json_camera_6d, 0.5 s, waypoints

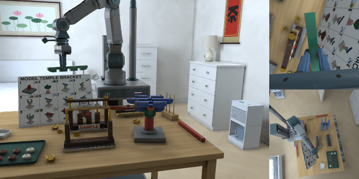R -389 -119 1206, -2 98 21, -63 -17 76, 17. Base. Camera 1217, 1 -98 -20
{"arm": {"position": [-0.389, -0.119, 1.206], "rotation": [-0.774, 0.117, -0.622, -0.633, -0.171, 0.755], "gripper": 0.017}, "base": [0.000, 0.000, 0.000]}

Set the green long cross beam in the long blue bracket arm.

{"arm": {"position": [-0.222, -0.085, 1.119], "rotation": [-0.419, 0.174, -0.891, -0.908, -0.093, 0.409], "gripper": 0.010}, "base": [0.000, 0.000, 0.000]}
